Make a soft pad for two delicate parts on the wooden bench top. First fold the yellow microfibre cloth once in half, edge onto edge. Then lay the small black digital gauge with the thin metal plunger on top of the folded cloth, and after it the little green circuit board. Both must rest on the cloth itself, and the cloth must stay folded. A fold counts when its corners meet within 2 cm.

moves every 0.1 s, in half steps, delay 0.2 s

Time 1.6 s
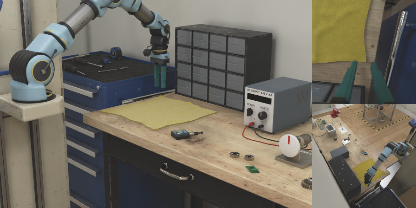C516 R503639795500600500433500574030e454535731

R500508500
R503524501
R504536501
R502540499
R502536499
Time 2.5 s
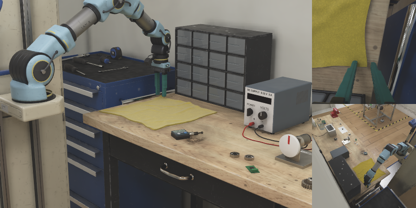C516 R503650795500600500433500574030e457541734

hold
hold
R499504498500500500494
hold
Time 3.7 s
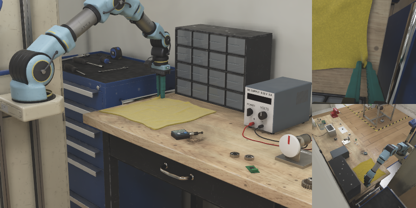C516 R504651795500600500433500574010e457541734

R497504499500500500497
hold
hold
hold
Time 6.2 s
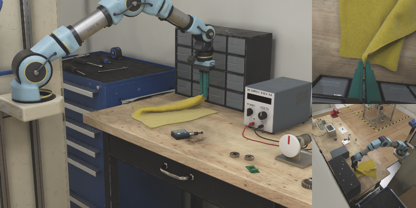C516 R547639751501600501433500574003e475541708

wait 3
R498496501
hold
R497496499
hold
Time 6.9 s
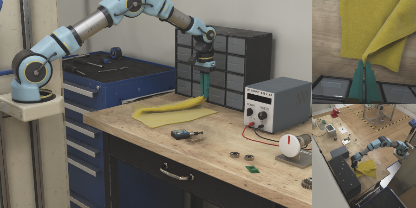C516 R547639751502600501433500574003e475540708

hold
hold
R510506488
R522514473
R529520464
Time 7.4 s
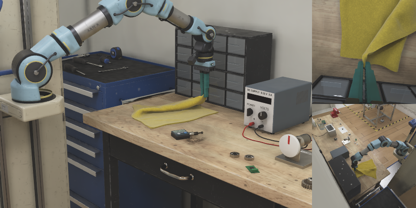C516 R547639751502600501433500574003e475541707

R529522464
R525522470
R520522474
R516522479
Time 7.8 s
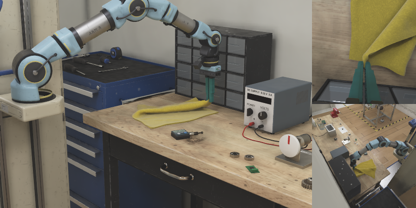C516 R553643744501600501433500574003e479545704

R514520484
R507512491
hold
R499496498
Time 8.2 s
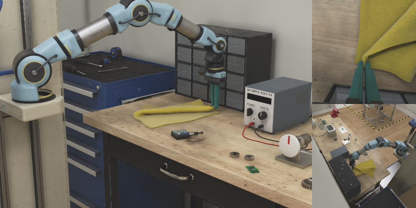C516 R557648740501600501433500574003e482549703

R499498498
hold
hold
R500498500500500500527
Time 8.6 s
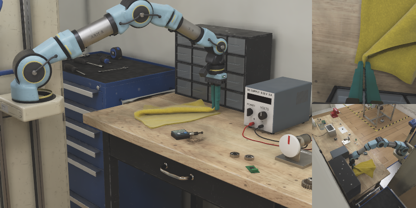C516 R557649740502600501433500574003e482549703

hold
hold
hold
hold
hold
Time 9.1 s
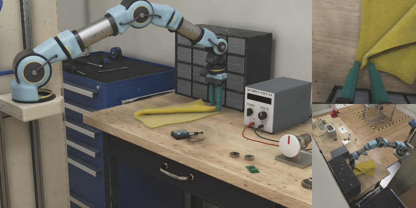C516 R557649740501600501433500574030e482549703

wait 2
R497476499
R494456500
R472444510500506500500
R442452521500516500500
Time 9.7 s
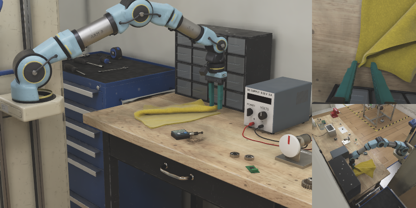C516 R557645740502600501433500574030e481548703

R415468531500524500500
R398490535499526503500
R388500538499528503500
R390500538501530502500
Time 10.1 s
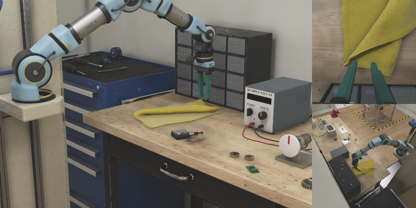C516 R543638745502600501443500582030e473536704

R391500540501530502500
R391502540501530502500
R390502538499530503500
R392500537499528503500
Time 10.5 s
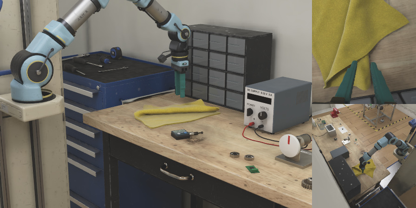C516 R519638753501600501463500593030e460524710

R396500536501526502500
R407502532501524502500
R428502524500520500500
R449500518500514500500
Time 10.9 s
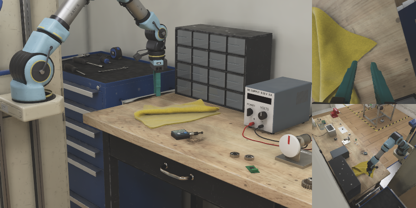C516 R495639762500600500485500599030e445516717

R472498510e492496501
hold
hold
R499498498
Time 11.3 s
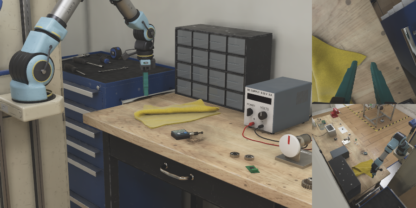C516 R488639764501600500491500600030e441514718

R499502498
R500514500500502500500
R500530500
R500540500
R499540498
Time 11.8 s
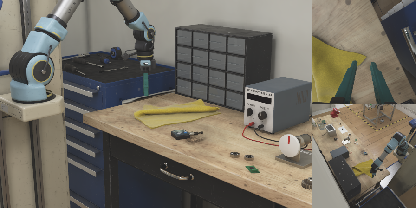C516 R488640764500600500491500600030e442515718

R499532498
R500524500
R500518500
R500514500
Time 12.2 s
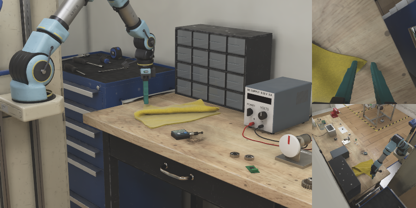C516 R488649764500600500492500600030e445519721

R499508498
hold
hold
R499504498501500502494
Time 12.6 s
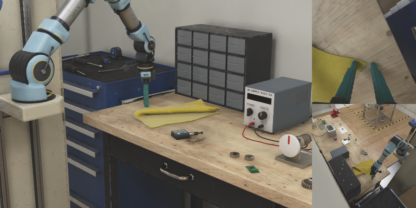C516 R488651764500600500492500600030e446520722

hold
R498504501502500499494
hold
R499504503500500500494
hold
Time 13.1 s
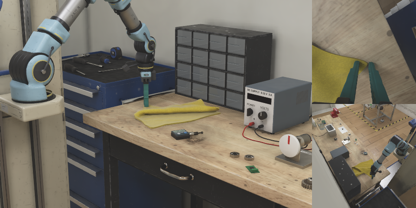C516 R488651764500600500492500600020e446520722

R498504501503500501495
hold
R498504501500500500497
hold
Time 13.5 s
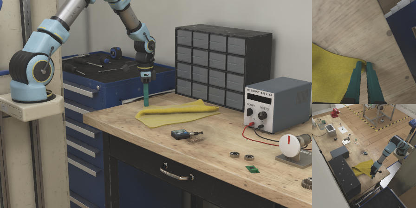C516 R488651764500600500492500600009e446521722

R498504501500498500497
hold
R498504501503500501500
hold
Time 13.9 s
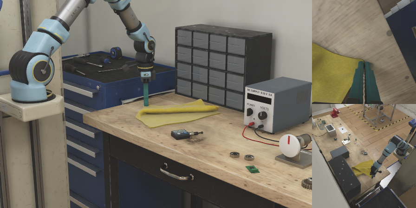C516 R488651764500600499491501600002e446521723

hold
R499504498500500500504
hold
hold
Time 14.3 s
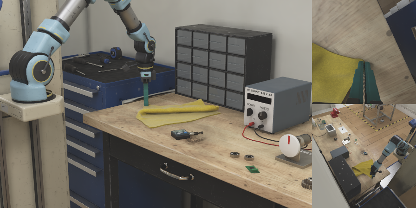C516 R488651764500600500492500600002e446521722

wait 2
R499484492
R500460481
R503436467
R503424454
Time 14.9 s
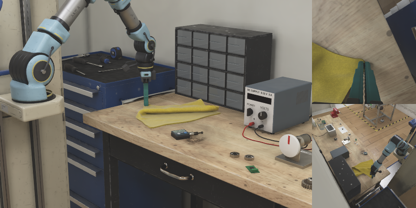C516 R488650764500600500492500600003e446520722

R504424441
R505432430
R506442421
R505454415
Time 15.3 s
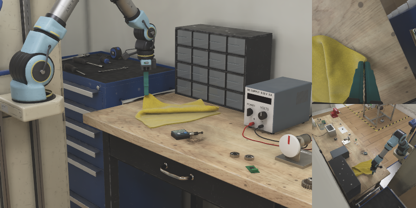C516 R489634753500600500492500600003e438508708

R505474409
R506490404
R506510406
R505524409
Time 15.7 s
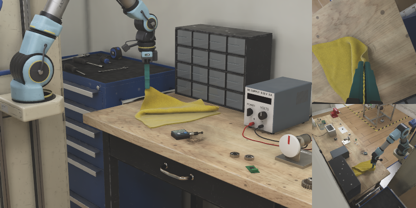C516 R490626734500600501492499600003e434502696

R505540415
R505548426
R503544439
R503532456
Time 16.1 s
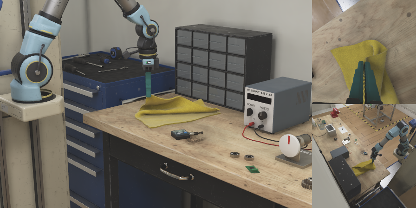C516 R491633716500600501492499600003e438502691

R500518477
hold
hold
hold
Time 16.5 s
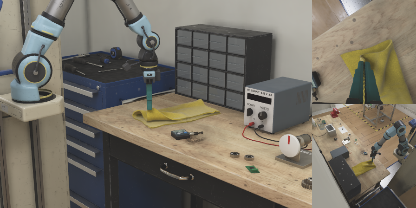C516 R492639708500600501492499600003e441503689

hold
R501506485
R502516471
R503522463
R503522463
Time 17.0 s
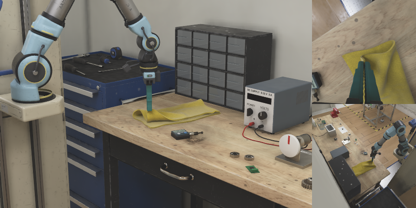C516 R492640706500600500492500600003e441503689

R503522467
R503522473
R501522478
R500520483
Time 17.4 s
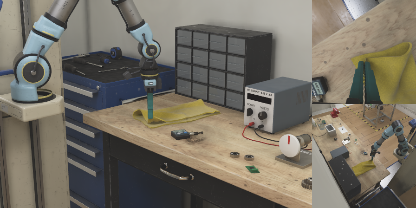C516 R493645699500600501492499600003e446505686

R498512490
hold
R500498500
hold
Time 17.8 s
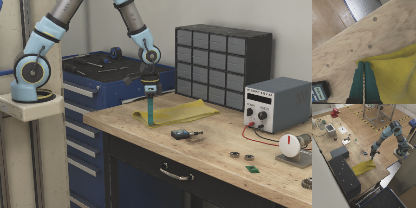C516 R493649696500600500492500600003e449507685

hold
hold
R498500501500500500527
hold
hold
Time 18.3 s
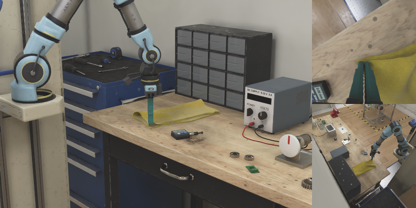C516 R493648696500600500492500600003e449507685

hold
hold
hold
hold
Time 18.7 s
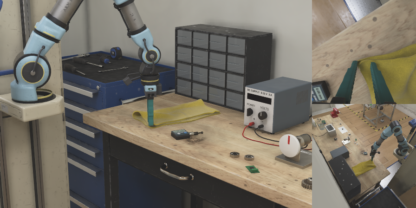C516 R493649696500600500492500600030e449507686

hold
R500476500500500500540
R504454494500498500500
R523446477499494498500
R543454455500488500500
R563474434500480500500
R576494423498476501500
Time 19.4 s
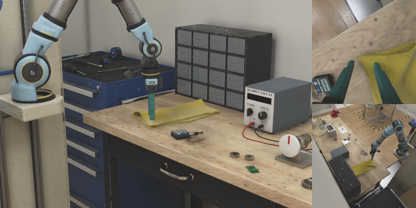C516 R496640693500600500488500599054e444504681

R576504423498476501500
R570504428500480500500
R554502442499484498500
R537500461499488498500
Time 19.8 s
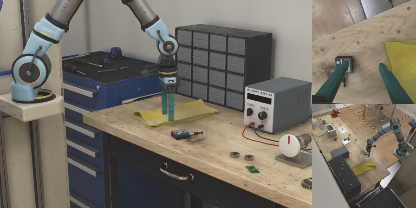C516 R510638679499600500474500596070e451507675

R518500481
hold
R500498500500500500500
hold
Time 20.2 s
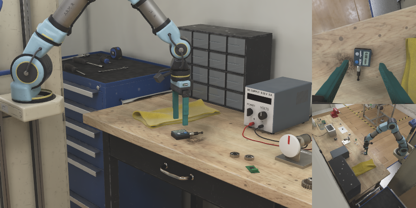C516 R519639670500600500465500594070e456511669

hold
R499520498
R501538497
R501546497
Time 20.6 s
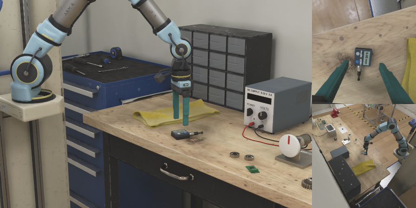C516 R519639670500600500465500594070e456511669

R500542500
R500534500
R500522500
R500510500
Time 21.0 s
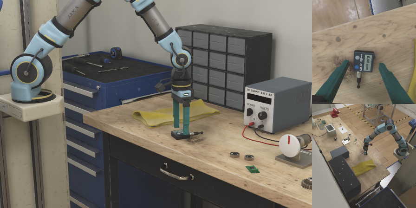C516 R519649670500600500465500594070e463516669

hold
hold
hold
R497498499500500500494
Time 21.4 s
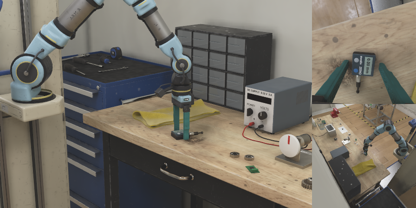C516 R520651670500600500465500594070e464517669

hold
R500498500500500500494
hold
R500500500500500500494
hold
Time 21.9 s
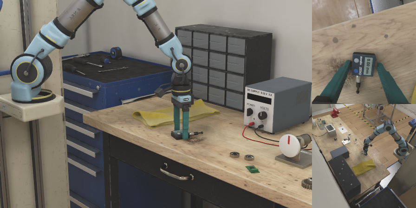C516 R520651670500600500465500594059e464517669

R497498499500500500494
hold
R500498500500500500494
hold
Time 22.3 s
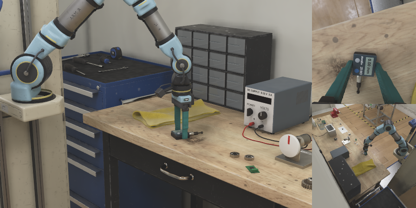C516 R519651670500600500465500594050e464517669

hold
hold
R498478501
R498458505
R491448522
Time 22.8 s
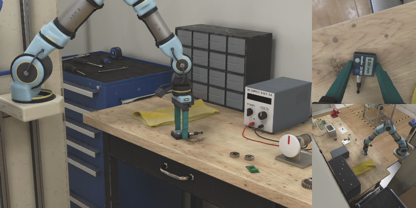C516 R520651670500600500465500594050e464517669

R482450545
R474460569
R469472584
R466484593
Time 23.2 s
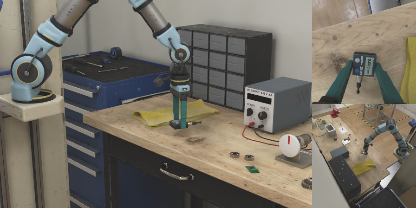C516 R518642675500600500465500594050e457512672

R466492593
R466498593
R466500593
R465508591
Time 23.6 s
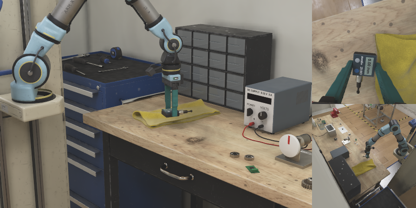C516 R510638696500600500465500594050e451508683

R469516584502500499500
R475522566
R483526547
R490530525
